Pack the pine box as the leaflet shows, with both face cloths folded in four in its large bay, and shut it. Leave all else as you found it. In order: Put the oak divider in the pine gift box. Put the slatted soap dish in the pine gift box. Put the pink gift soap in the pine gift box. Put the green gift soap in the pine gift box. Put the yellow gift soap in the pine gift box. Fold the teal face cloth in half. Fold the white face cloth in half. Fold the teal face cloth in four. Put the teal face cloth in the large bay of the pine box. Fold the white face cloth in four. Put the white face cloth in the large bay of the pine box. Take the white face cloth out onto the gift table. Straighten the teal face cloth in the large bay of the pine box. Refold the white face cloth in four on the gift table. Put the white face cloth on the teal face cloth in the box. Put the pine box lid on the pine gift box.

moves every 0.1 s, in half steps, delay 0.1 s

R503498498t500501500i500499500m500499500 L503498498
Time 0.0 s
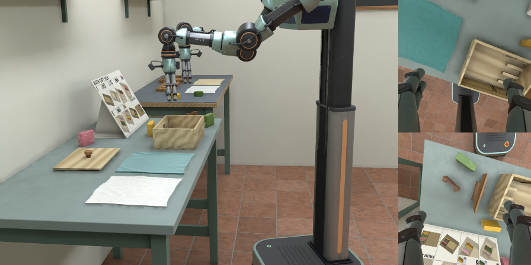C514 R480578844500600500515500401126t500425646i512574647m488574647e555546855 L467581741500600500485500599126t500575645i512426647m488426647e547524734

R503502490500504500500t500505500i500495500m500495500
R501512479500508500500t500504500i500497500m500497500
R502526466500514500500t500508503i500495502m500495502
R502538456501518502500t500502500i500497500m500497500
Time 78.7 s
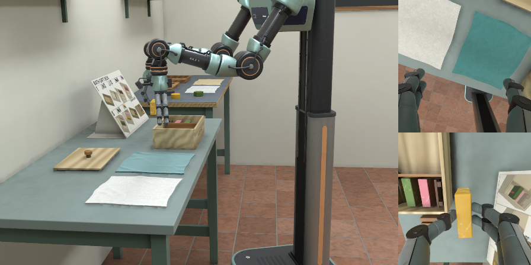C514 R446598805500600501400500509020t500480645i512517647m488517646e525548814 L463588670500600500484500599126t500575645i512426647m488426647e540546682

R549490485499506498500
R548492484
R546494485500502497500
R546496485
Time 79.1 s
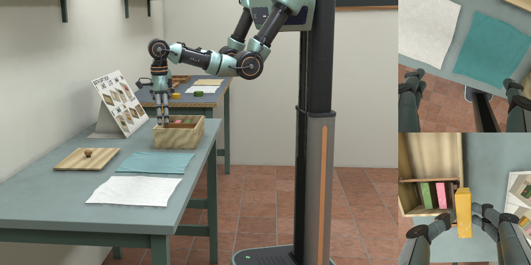C514 R456595801500600500401500513020t500480645i512517647m488517646e534552813 L463588670500600500484500599126t500575645i512426647m488426647e540546682

R549496485500502497500
R549498488
R551500491
R554500492499500498500
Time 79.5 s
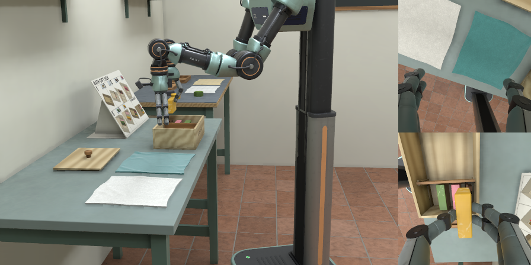C514 R466595798502600500401502514020t500480645i512517647m488517646e542555811 L463588670500600500484500599126t500575645i512426647m488426647e540546682

R551500491500500497500
R551504491499500496500
R551506491499500496500
R551510491499500496500
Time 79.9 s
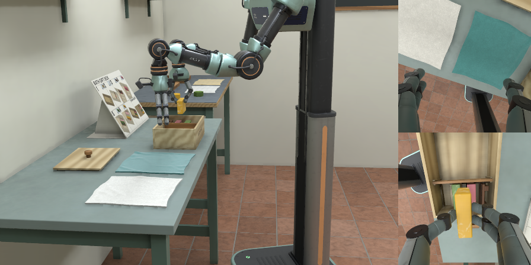C514 R477596796504600500401504514020t500480645i512517647m488517646e551557810 L463588670500600500484500599126t500575645i512426647m488426647e540546682

R544514492500500493500
R540520492499500488500
R529530495498500484500
R520540500497500482500
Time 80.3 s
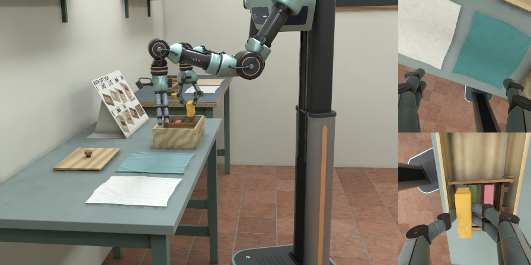C514 R487599795509600499401509514020t500480645i512517647m488517646e559558808 L463588670500600500484500599126t500575645i512426647m488426647e540546682

R508544501498500484500
R504546502497500487500
R502536499497500490500
R500522500500500493500
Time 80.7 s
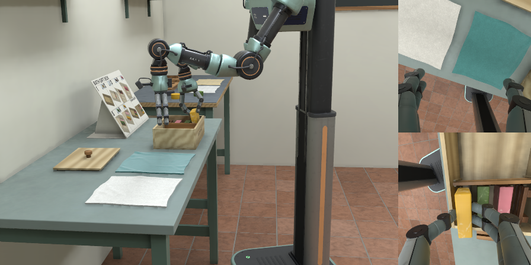C514 R490609794521598497403521514020t500480645i512517647m488517646e556558809 L463588670500600500484500599126t500575645i512426647m488426647e540546682

R500510500
hold
hold
hold
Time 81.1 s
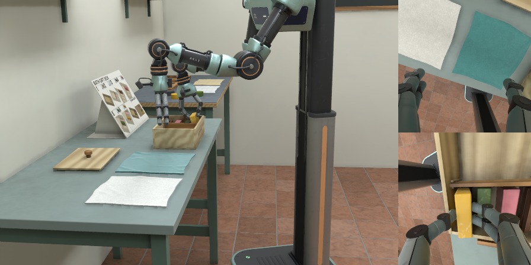C514 R490613794524597497404525514020t500480645i512517647m488517646e554557809 L463588670500600500484500599126t500575645i512426647m488426647e540546682

R500498500
R500500500
R499502498
R500504500
R502504499
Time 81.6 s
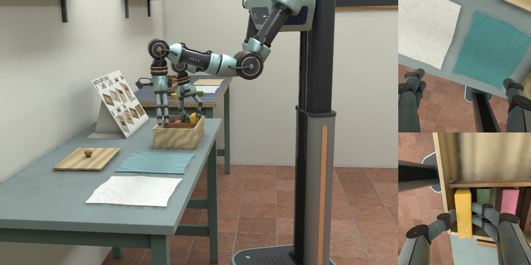C514 R489613794524597497404524514020t500480645i512517647m488517646e554557809 L463588670500600500484500599126t500575645i512426647m488426647e540546682

R503504500
R503506500
R501506502
R501504502
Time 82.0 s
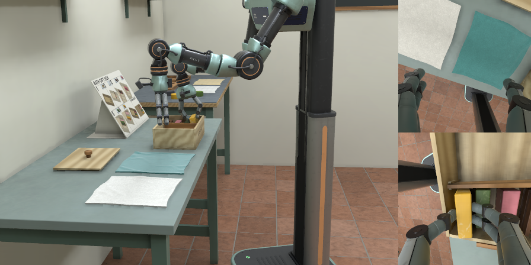C514 R489615794524597497404524514020t500480645i512517647m488517646e554557808 L463588670500600500484500599126t500575645i512426647m488426647e540546682

R500504500
R502504499
hold
R504500499
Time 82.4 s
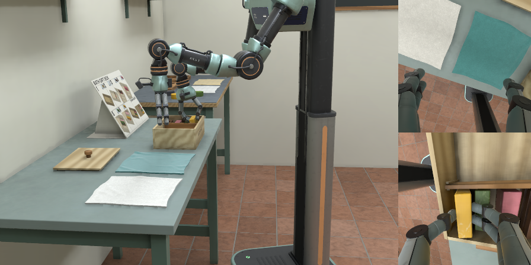C514 R489616794524597497404524514020t500480645i512517647m488517646e553557808 L463588670500600500484500599126t500575645i512426647m488426647e540546682

hold
R503498500
hold
hold
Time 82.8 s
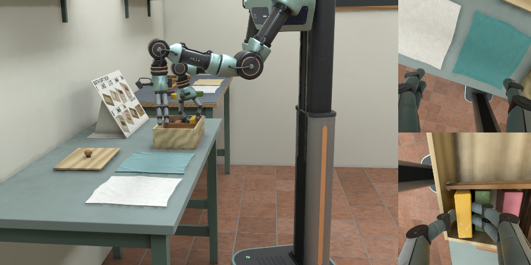C514 R489616794524597497404524514020t500480645i512517647m488517646e554557808 L463588670500600500484500599126t500575645i512426647m488426647e540546682

hold
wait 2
Rt500512496i500491497m500492498
Rt500506498i500496499m500496499
Rt500499500i500501500m500501500
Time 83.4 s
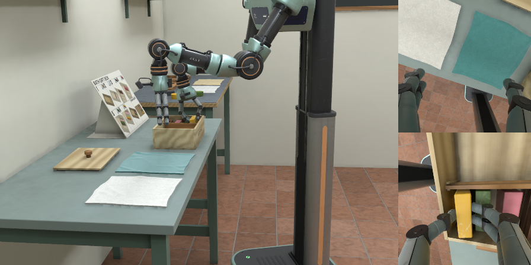C514 R489616794524597497404524514020t500480645i512517647m488517647e554557808 L463588670500600500484500599126t500575645i512426647m488426647e540546682

Rt500498500i500502500m500502500
Rt500497500i500503500m500503500
Ri500503500m500503500
hold
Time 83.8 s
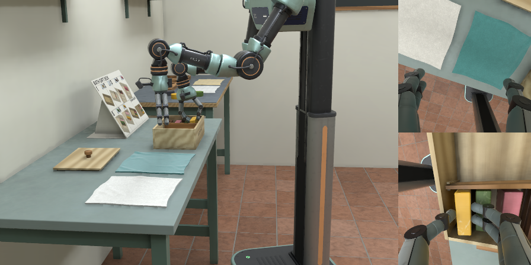C514 R489616794524597497404524514025t500477646i512519646m488519646e554557808 L463588670500600500484500599126t500575645i512426647m488426647e540546682

Ri500503500
Rm500503500
hold
Ri500503501
Rm500503501
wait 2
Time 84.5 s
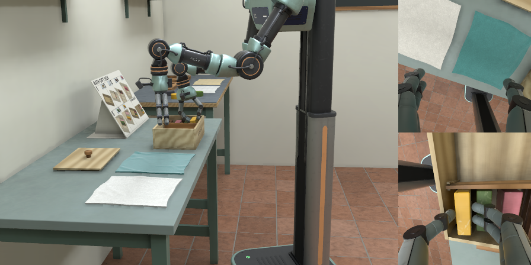C514 R489616794524597497404524514027t500476646i512520646m488521646e554557808 L463588670500600500484500599126t500575645i512426647m488426647e540546682

Rt500504500i500499501m500499501
Rt500505500i500496501m500497501
Rt500505500i500496500m500496500
Rt500501500i500499500m500495500
Rt500504498i500498499m500498499
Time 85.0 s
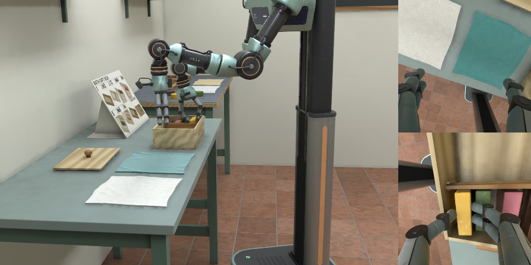C514 R489616794524597497404524514023t500479646i512518647m488519647e554557808 L463588670500600500484500599126t500575645i512426647m488426647e540546682

Rt500508497i500495498m500496498
Rt500512495i500492497m500494497
Rt500512496i500491497m500492497
hold
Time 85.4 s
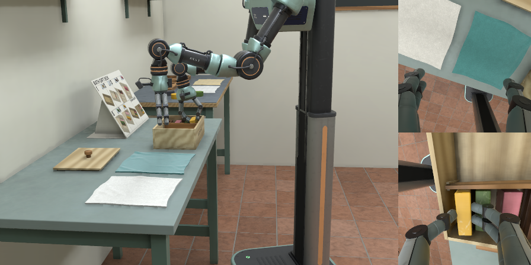C514 R489616794524597497404524514021t500480645i512518646m488518646e554557808 L463588670500600500484500599126t500575645i512426647m488426647e540546682

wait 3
R501500502
hold
hold
R501500502499500498500
R502500503499500496500
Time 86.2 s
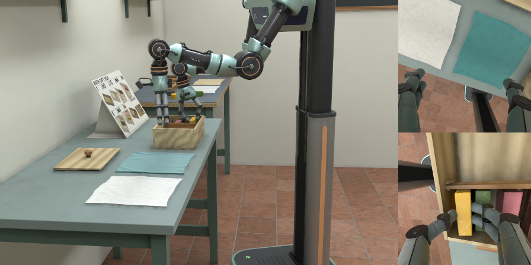C514 R489617794524597497404524514020t500480645i512518646m488518646e553557808 L463588670500600500484500599126t500575645i512426647m488426647e540546682

R502500503498500494500
R502500503500500493500
R504500502500500493500
hold
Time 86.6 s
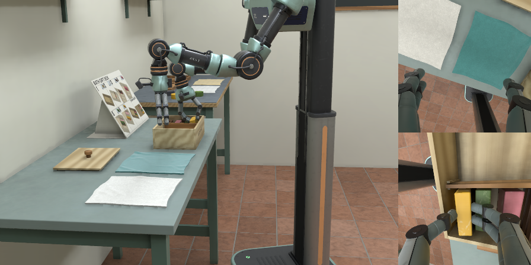C514 R489616795529596496405529514020t500480645i512517646m488518646e551557809 L463588670500600500484500599126t500575645i512426647m488426647e540546682

R504500502500500497500
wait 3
R503500500
hold
R504500499
hold
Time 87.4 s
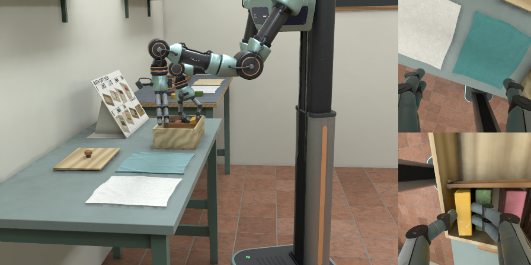C514 R489616795530595496406530514020t500480645i512517646m488518646e550557809 L463588670500600500484500599126t500575645i512426647m488426647e540546682

hold
hold
Rt500505498i500496499m500496499
Rt500501500i500499500m500499500
Rt500499500i500502500m500502500
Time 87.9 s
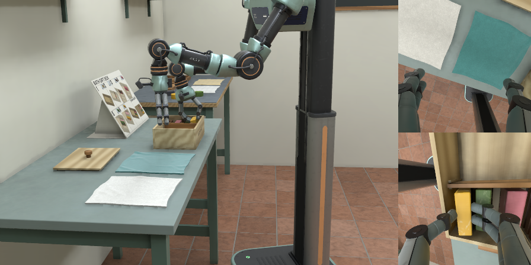C514 R490616795530595496406530514021t500479645i512517646m488518646e551557809 L463588670500600500484500599126t500575645i512426647m488426647e540546682

Rt500498500i500503500m500503500
hold
hold
Ri500503501m500503501
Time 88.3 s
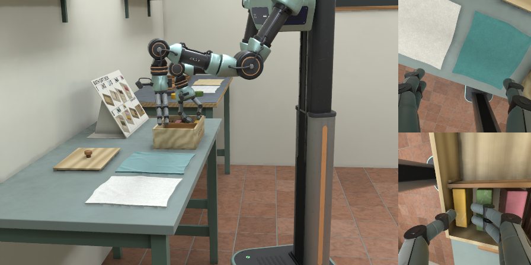C514 R490616795530595496406530514025t500477645i512519646m488519646e551557809 L463588670500600500484500599126t500575645i512426647m488426647e540546682

hold
R503500500
Ri500503501
Rm500503501
R503496500i500503501 L503498500500504500500t500498500i500501500m500501500
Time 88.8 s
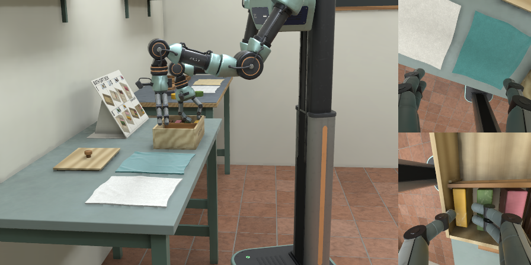C514 R490616795530595496406530514026t500477645i512519646m488520646e551557809 L463588670500600500484500599126t500575645i512426647m488426647e540546682

R503486500 L504498502500512500500t500492503i500507502m500507502
R500474500m500502500 L504498502500522500500t500497500i500503500m500503500
R498464501i500501500m500500499 L506496501500528500500t500496500i500504500m500504500
R497462500499498506500t500499500i500501500m500501500 L506496501500532500500t500492498i500510499m500510499
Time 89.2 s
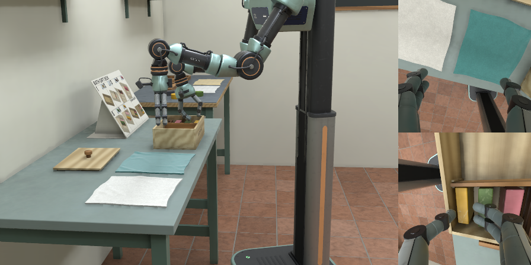C514 R490613795530595496406531514028t500477645i512522647m488523647e551557809 L463588670500600500496500600123t500570647i512430647m488430647e540546682

R496464501501498512500i500501500 L505496504500534500500t500491499i500510499m500510499
R496466501501498514500t500497500i500502500m500502501 L505496504501536502500t500491499i500510499m500510499
R498468501501496517500t500498500m500502500 L506496505501536502500t500493500i500504500m500504500
R498470501502496519500t500498500i500502500m500502500 L508496504500536500500t500494500i500505500m500505500
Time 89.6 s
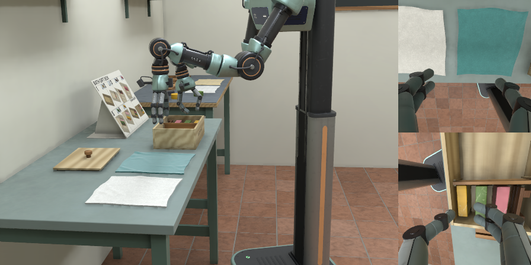C514 R488605795522598497403522512031t500475645i512523647m488523647e553557810 L464587671500600500522500598101t500560645i512442646m488442646e541546683

R494470499501496517500 L508496504500534500500t500494500i500505500m500505500
R488472497500496513500t500499500i500502500 L505496504500534500500t500493500i500505500m500505500
R478474494500494510500t500499500m500501500 L506498505500534500500t500493500i500505500m500505500
R467476490502492509500t500499500m500501500 L505498506500534500500t500493500i500505500m500505500
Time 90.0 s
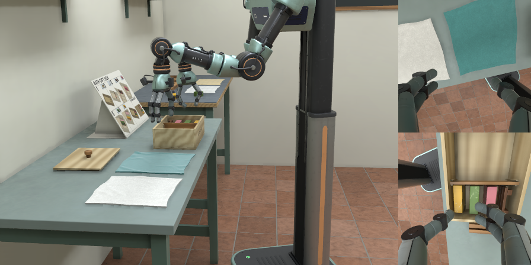C514 R486599794510599498401511509034t500474645i512525647m488525647e556558809 L465587672500600500547500588089t500552646i512447647m488447647e542547683

R462476486502492509500t500499500 L505496506500534500500t500494500i500505500m500505500
R458476482500492510500t500499500m500501500 L506494505500534500500t500494500i500505500m500505500
R457476483500492510500 L506494505500534500500t500495500i500505500m500505500
R458478484500492507500t500499500i500501500m500501500 L506494505498534501500t500494500i500505500m500505500
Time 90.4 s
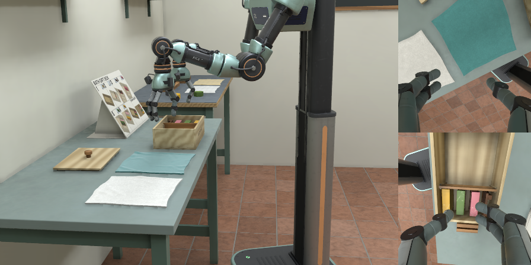C514 R476594791504600499400504503036t500473645i512526647m488526647e551557805 L466586673500600501568499574075t500545646i512453647m488453647e543547684

R456478486502490506500 L508494507498534501500i500505500m500505500
R456480488502490503500t500499500m500501500 L506496508500534500500i500505500m500505500
R460480490501492502500 L506496508502534499500t500496500i500505500m500505500
R463480491501492502500i500501500m500501500 L508496507500536500500t500495500i500510500m500510500
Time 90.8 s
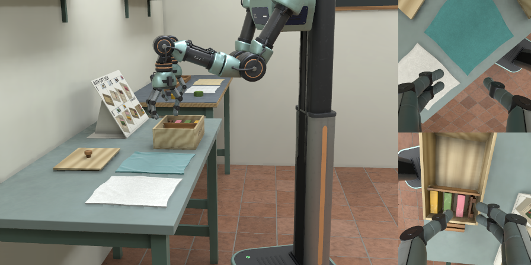C514 R466590788501600500400501496038t500472646i512527647m488527647e543555800 L467586674500600500584500554065t500540646i512458646m488458646e543548686

R463482491500490500500 L508494507500536500500t500495500i500505500m500505500
R463482491498490501500 L507492510500534500500t500495500i500506500m500506500
R463482491498490501500 L506492508500534500500t500495500i500505500m500505500
R467482493500492500500t500499500 L506494508500530500500t500495500i500505500m500505500
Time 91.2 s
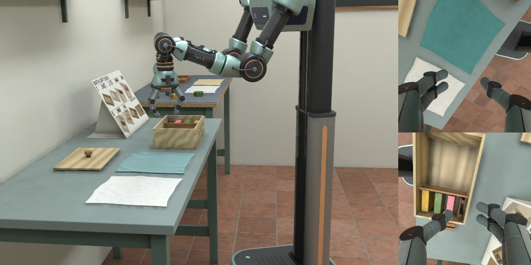C514 R458587786500600500401500489039t500472646i512527647m488527647e534552798 L468585676500600500596500529052t500534646i512465647m488465647e544548687

R475486494500494500500 L505496506500522500500t500495500i500505500m500505500
R486492495 L505498504500514500500i500502500m500502500
L504498502t500490498i500508499m500508499
R503496500 Lt500497500i500502500m500502500
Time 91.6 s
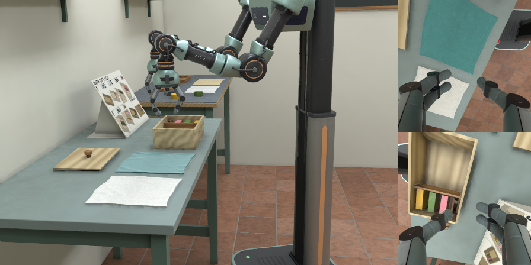C514 R453585785501600500401501485040t500471646i512528647m488527647e528549797 L469584677500600500599500515042t500529646i512470647m488470647e544548688

Lt500501500
R503498500500498500500
hold
hold
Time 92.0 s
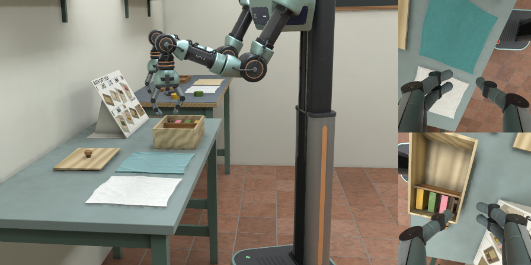C514 R453584785501600500401501484040t500471646i512528647m488527647e528549797 L469584677500600500599500515039t500528645i512472647m488472647e544548688

Lt500501500 B500503498
B501511494
B502522488
B504533481
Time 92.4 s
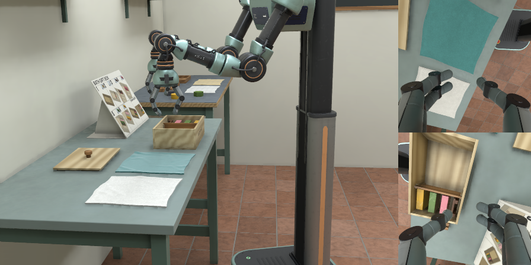C514 R453585785501600499401501486040t500471646i512528647m488527647e528549796 L468584677500600500599500514040t500529645i512472647m488472647e544548687

B505543475
B506552470
B507559467
B508562465
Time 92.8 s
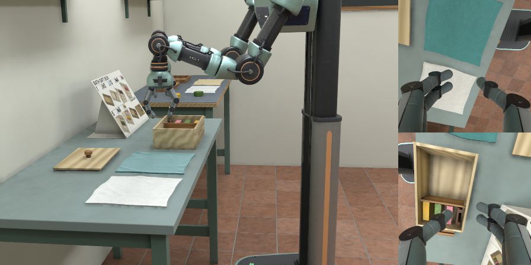C514 R457584774501600500400501494040t500471646i512528647m488527647e532549782 L463584665500600500600500506040t500529645i512472647m488472647e540548672

B509565462
B508564462
B508562464
B508559466
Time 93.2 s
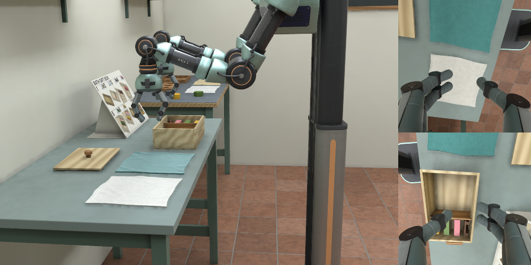C514 R461584761501600500400501505040t500471646i512528647m488527647e536549761 L455584652500600500600500495040t500529645i512472647m488472647e532548651

B507551471
B505543475
B504536479
B502523487
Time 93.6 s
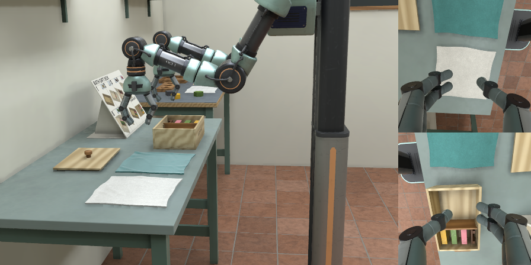C514 R462584750501600500401501513040t500471646i512528647m488527647e538549742 L447585642500600501599500486040t500529645i512472647m488472647e523548633

B501511494
hold
hold
hold
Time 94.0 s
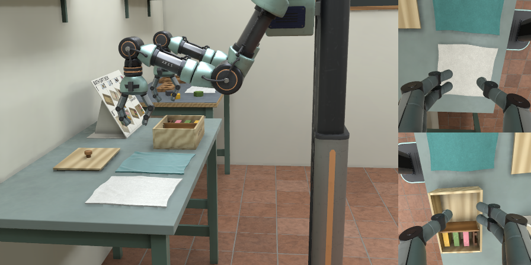C514 R463584748501600500401501515040t500471646i512528647m488527647e538549737 L445584640500600500599500484040t500529645i512472647m488472647e521548629

R502498499
hold
hold
hold
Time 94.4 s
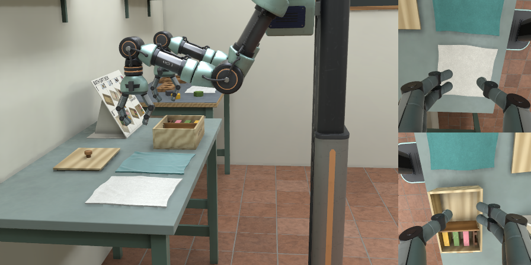C514 R463584748501600500401501515040t500471646i512528647m488527647e538549738 L445584640500600500599500484040t500529645i512472647m488472647e521548629

hold
hold
R503502500 L503502500
R502514499e497514500 L502514499e497514500
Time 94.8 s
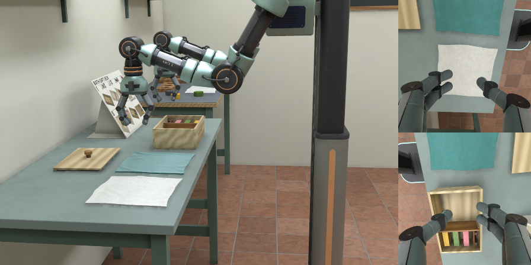C514 R463584748501600500401501515040t500471646i512528647m488527647e538549737 L445584641500600500599500484040t500529645i512472647m488472647e521548628

R502528499e496530501 L502528499e496530501
R502540499e498540501 L502542499e497540500
R502550499e500542500 L503550500e500542500
R503550500e500542500 L503548500e500542500
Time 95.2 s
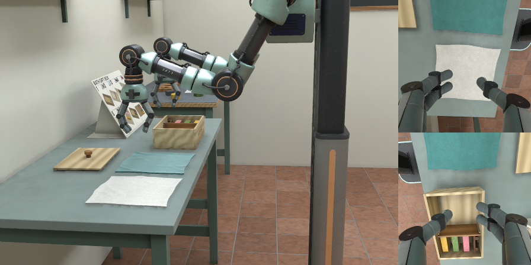C514 R463592748501600500401501515040t500471646i512528647m488527647e538555737 L445592640500600500599500484040t500529645i512472647m488472647e521554628

R503540500e498540501 L503540500e497540500
R503536500e497538502 L503536500e496538501
R503538500e496540501 L502538499e497540500
R502540499e496540501 L502540499e497540500
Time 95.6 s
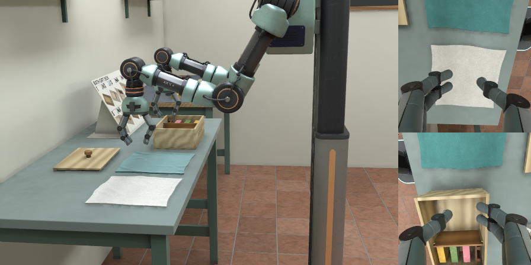C514 R463602748501600500401501515040t500471646i512528647m488527647e539564737 L445602641500600500599500484040t500529645i512472647m488472647e521563628

R502538499e496540501 L502538499e497540500
R502538499e497540500 L503538500e497540500
R503534500e496538501 L503534500e496538501
R503524500e494536502 L503524500e494536502
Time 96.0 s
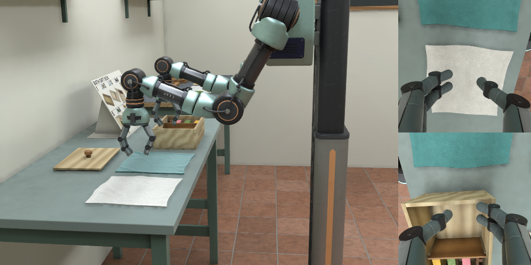C514 R463611748501600500401501515040t500471646i512528647m488527647e538573737 L445611640500600500599500484040t500529645i512472647m488472647e521572628

hold
hold
Ri500502501
hold
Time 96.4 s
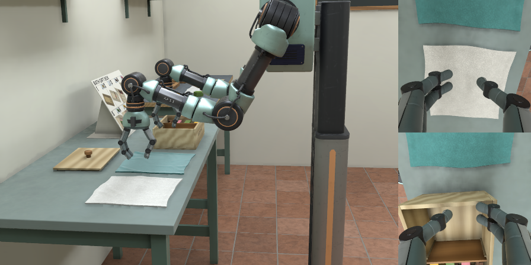C514 R463612748500600500401500515039t500471646i512527646m488527647e538578738 L445613640500600500599500484040t500529645i512472647m488472647e521577629

hold
R502494499i500503501 L500498503
R500482497 L497496510500498500500
R494474495502498499500 L490494520
R488476491m500501500 L482496526t500501500
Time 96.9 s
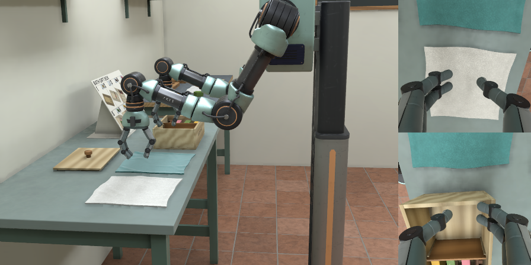C514 R462610748500600500401500515040t500471646i512529647m488527647e537577737 L445613642500600500599500485040t500529645i512472647m488472647e520577629

R481484482i500500499 L476500531
R474494472t500499500m500502500 L474502535i500499500m500499500
R467500470 L477502533t500501500
R464504469t500498500i500501500 L480502533t500501500i500498500m500498500
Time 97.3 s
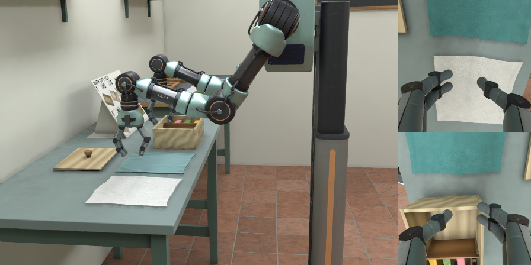C514 R457608744501600500401501514041t500470646i512529646m488529647e532574734 L439613649500600500599500485041t500530645i512472647m488472647e516573634

R465504471t500499500 L481502532
R470502467 L481504532
R470502467 L483506533
R469502469 L484506532
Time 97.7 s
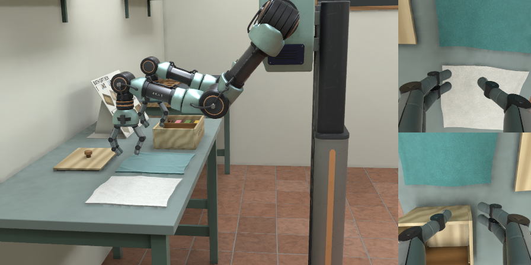C514 R450609737501600500401501514043t500469646i512529646m488529647e526570730 L434614656501600500599500485043t500530645i512470647m488470647e512569639

R468506471 L488508534
R471512472 L491510534
R474516469 L491512534
R479520469 L493512533
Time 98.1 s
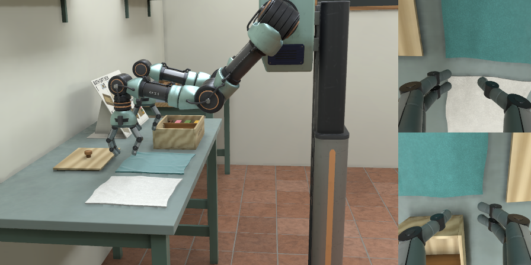C514 R442611730501600500401501514043t500469646i512530646m488529647e521565727 L431617664501600500599499485043t500531645i512470647m488470647e508565642

R483526471 L495516529
R483530475 L494518525
R489536483 L496522521
R496542491 L498526517
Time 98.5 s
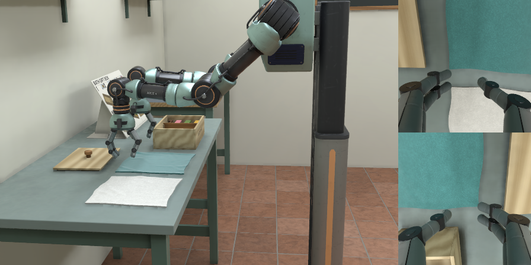C514 R438618725501600500401501514043t500469646i512530646m488529647e517561725 L429621670500600500599500485043t500531645i512470647m488470647e506561645

R500546497 L500530510
R500542500 L501528504
R500530500 L501522502
R502518499 L502516499
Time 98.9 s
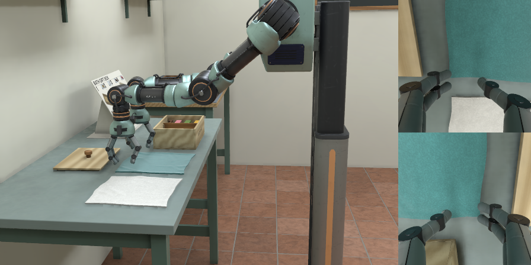C514 R437628724501600500401501514043t500469646i512530646m488529647e516560725 L429628672500600500599500485043t500531645i512470647m488470647e504559646

R502508499 L502508499
hold
hold
R506498501
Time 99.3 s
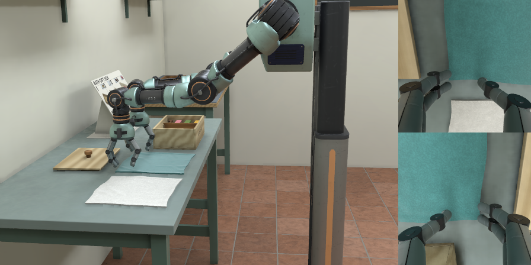C514 R437629724501600500401501514043t500469646i512530646m488529647e515559726 L428629672500600500599500485043t500531645i512470647m488470647e503559646

hold
hold
R504500499 L504502502
R506504498 L505506506
